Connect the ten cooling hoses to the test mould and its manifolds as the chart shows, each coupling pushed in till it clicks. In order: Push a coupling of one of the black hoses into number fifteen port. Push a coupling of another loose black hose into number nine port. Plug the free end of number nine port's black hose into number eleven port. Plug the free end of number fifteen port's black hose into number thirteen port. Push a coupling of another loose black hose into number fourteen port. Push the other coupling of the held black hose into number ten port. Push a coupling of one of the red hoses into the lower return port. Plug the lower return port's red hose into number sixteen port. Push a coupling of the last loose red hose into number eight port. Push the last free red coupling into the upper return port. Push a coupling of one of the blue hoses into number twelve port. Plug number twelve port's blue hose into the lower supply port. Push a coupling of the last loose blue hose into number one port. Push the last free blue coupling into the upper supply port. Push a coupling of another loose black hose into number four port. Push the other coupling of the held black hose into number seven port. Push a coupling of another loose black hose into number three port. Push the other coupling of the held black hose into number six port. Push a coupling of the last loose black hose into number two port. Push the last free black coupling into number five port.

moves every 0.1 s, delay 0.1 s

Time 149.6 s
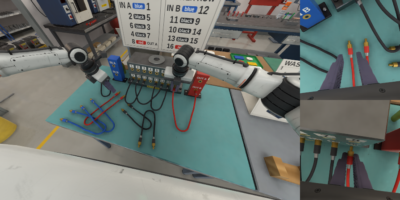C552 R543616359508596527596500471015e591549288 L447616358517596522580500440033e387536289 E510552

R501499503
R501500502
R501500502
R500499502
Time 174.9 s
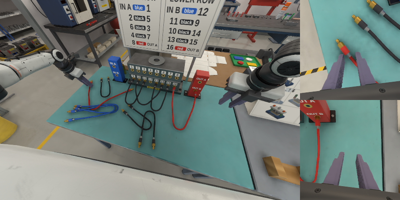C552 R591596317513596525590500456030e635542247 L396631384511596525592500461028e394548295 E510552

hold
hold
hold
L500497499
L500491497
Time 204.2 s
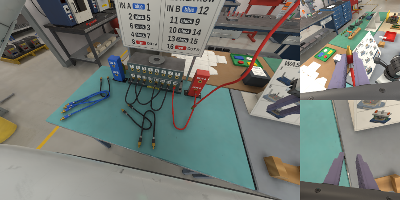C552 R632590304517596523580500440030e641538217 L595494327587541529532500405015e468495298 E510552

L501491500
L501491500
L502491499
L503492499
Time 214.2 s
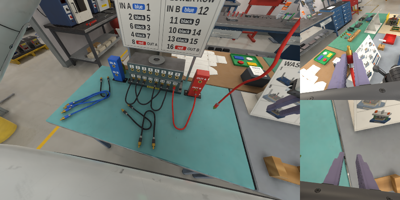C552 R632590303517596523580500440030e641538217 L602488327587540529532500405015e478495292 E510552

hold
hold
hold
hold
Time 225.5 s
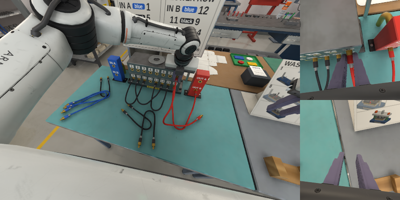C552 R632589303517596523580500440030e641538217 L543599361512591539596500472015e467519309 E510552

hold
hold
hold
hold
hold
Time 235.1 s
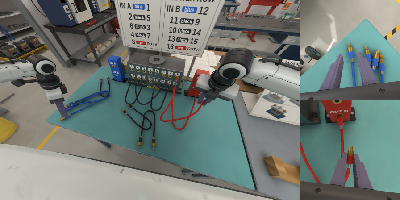C552 R571603329513596525589500454015e621545267 L389621320477595479435501576034e374535269 E510552

R501490533501486500500
R504495531501491500500
R506496528501496500500
R505498520501498500500
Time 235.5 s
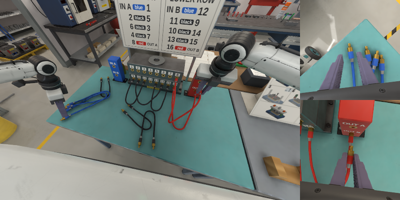C552 R572600342508596527596500470015e618544271 L389622320476595479435501576034e374535269 E510552

R504499512
R502500506
hold
hold
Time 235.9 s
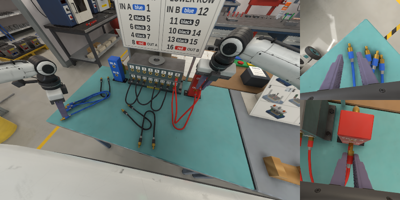C552 R573599347508596528596501472015e617544272 L389622320476595479435501576034e374535269 E510552

hold
R501500500
R501500502
R502500504
R501500505
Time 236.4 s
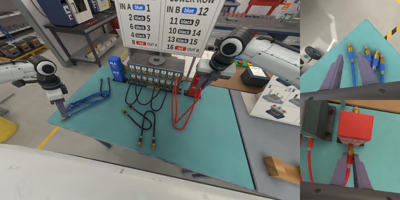C552 R573599348508596528596501471015e616544272 L389622320477595479435501576034e374535269 E510552

R501500504
R501500503500500499500
R501500502
R501500502
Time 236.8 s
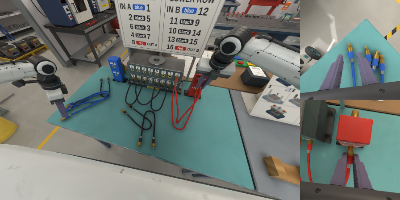C552 R574599349508596528596500471015e616544273 L389622320477595479435501576034e374535269 E510552

R501500502
R500499502
R500499502
R501500502
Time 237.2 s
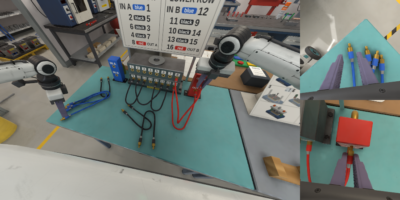C552 R574599350508596528596500471015e615544273 L389622320477595479435501576034e374535269 E510552

R502500503
R502500503
R502500503
R502500504
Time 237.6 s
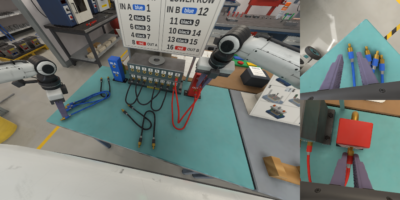C552 R574599351508596527596500472015e615544274 L389622320477595479435501576034e374535269 E510552

R502500504
R502500505
R502500505
R503500505
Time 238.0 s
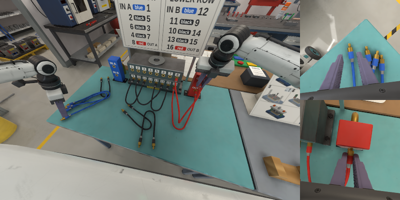C552 R574599352508596527596500472015e614544275 L389622321477595479435501576034e374535269 E510552

R503500506
R503500507
R503500507
R503501508
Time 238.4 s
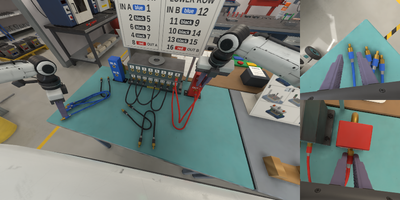C552 R575599352508596526596500472015e614544275 L389622321477595479435501576034e374535270 E510552

R504501509
R504501509
R503501508
R503500508
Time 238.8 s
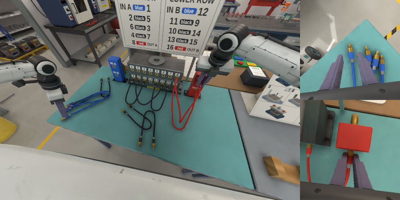C552 R575599353508596526596500472015e614544275 L389622321477595479435501576034e374535269 E510552

hold
hold
hold
hold
R502500503e503497498
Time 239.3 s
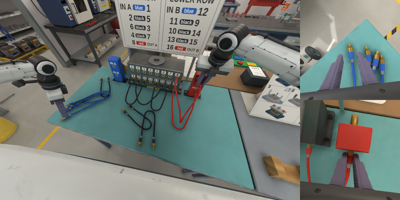C552 R575599353508596526596500472015e613544276 L389622321477595479435501576034e374535270 E510552

R501501500
R500500498
R500500497
hold
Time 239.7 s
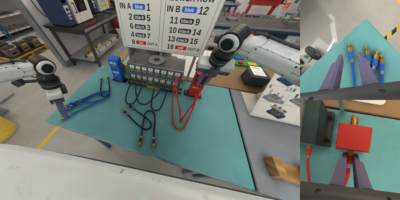C552 R575599352508596528596500471015e614542274 L389621320477595479435501576034e374535269 E510552

hold
hold
R500500498499500500514
R501500499499500500510
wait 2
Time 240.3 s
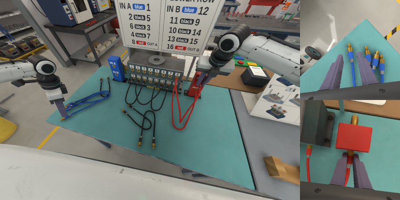C552 R575599353508596528596500472015e615543274 L389621320477595479435501576034e374535269 E510552

hold
hold
hold
R499496499
R499492497
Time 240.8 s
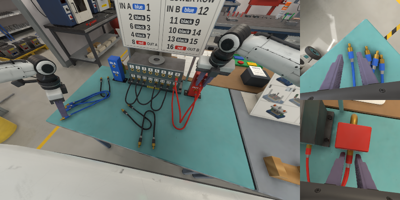C552 R575598352508596527596500471025e614542274 L389621320477595479435501576034e374535269 E510552

R499485494
R499480491
R501479486
R502482481
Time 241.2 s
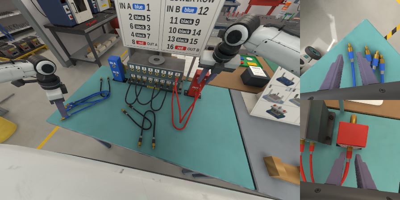C552 R575591348508596528596500472025e617539273 L389621320477595479435501576034e374535269 E510552

R504487475
R506493471
R508496468e519496479
R508496467
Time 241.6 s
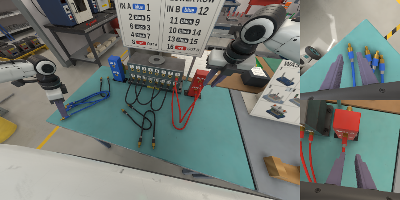C552 R577587336508596528596500472025e624538265 L389622320477595479435501576034e374535269 E510552

R507496470
R506498474
R504499483
R503499491
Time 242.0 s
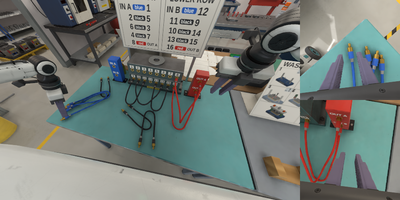C552 R580586325508596528596500472025e629538258 L389622320477595479435501576034e374535269 E510552

hold
R500500499
hold
hold
L500502499
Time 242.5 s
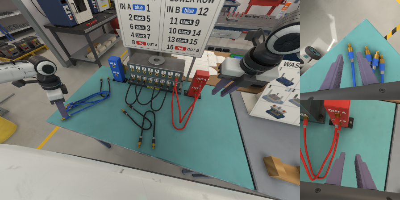C552 R580586324508596528596500472025e629538257 L389622320477595479435501576034e374535269 E510552

L499505499
L498510498500499500500
L497514498
L497515499
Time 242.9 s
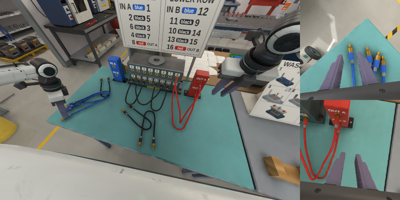C552 R580586324508596527596500472025e629538257 L388626320477595479435501576034e374536269 E510552

L497514499
L498510499501500500500
L498506499e499506498
L499504499
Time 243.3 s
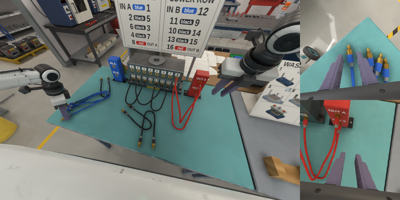C552 R580585324508596527596500472025e629538257 L387630319477595480435500576034e374537270 E510552

L500503500
L500502500
L500503499
hold
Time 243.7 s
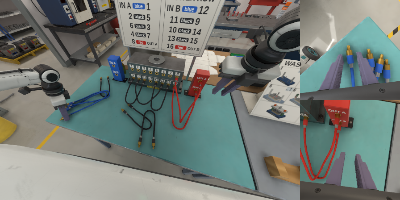C552 R580584324508596527596500472025e629537257 L387630319477595480435500576034e374537269 E510552

hold
hold
L500502500500500500466
hold
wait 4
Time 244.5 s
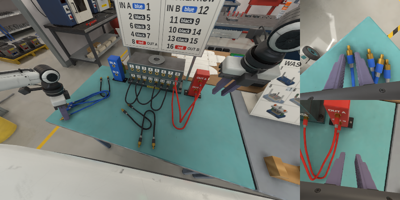C552 R580584324508596527596500472025e629537257 L387630319477595480434500576015e374537270 E510552

hold
hold
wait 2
L499498499
L500493499
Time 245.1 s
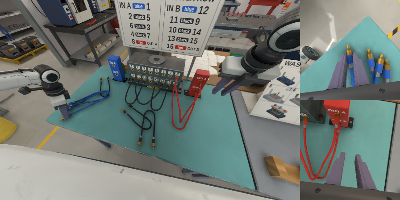C552 R580584324508596527596500472025e629537257 L387630319477595480435500576015e374537269 E510552

L502484501500501500500
L504478502499502500500
L506474505499505501500
L509472508499508501500
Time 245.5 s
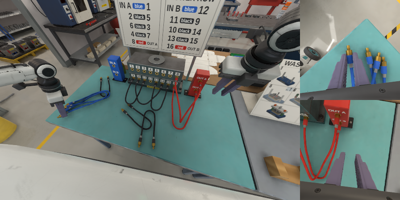C552 R580584324508596527596500471025e629537257 L388621320476595480438500578015e374536268 E510552

L513472512499510501500
L515473514499512502500
L516474515499513502500
L517474515499513502500
